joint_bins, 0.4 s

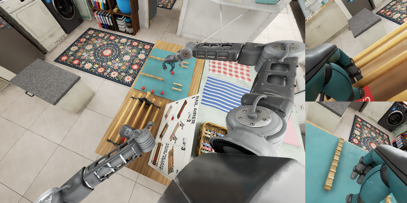R joints 50 92 -72 98 89 -33 -2, 482 -537 982, -3 -1 -100, 99 14 -3, 28, tips 15 25 124, 24 69 125, 6 68 125, -10 40 66. L joints 59 14 -99 117 19 -112 117, 366 -23 946, 8 2 -100, -94 -33 -9, 9, tips 15 -34 124, 24 -58 125, 6 -58 125, -10 -43 56. Torso joints 445. Base. Camera 200 -45 1587, 28 -31 -91, -74 -67 0

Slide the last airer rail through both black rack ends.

121 127 123 90 189 141 60 76 128 128 128 128 128 128 128 128 128 128 128 128 128 130 128 130 127 128 128 0 128 128 128 128 128 128 128 128 128 128 128 128 128 128 128 128
